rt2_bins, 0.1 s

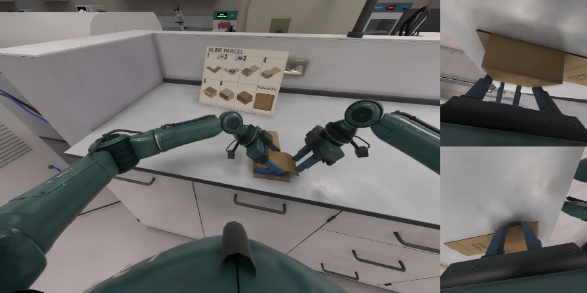R 452 -225 934, 4 38 -93, -100 9 0, 36. L 457 -157 940, -7 -79 -61, 100 -9 0, 83. Base. Camera 112 7 1302, 73 6 -68, 8 -100 0

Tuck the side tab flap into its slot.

0 128 129 128 128 128 128 172 128 128 129 128 128 128 71 128 128 128
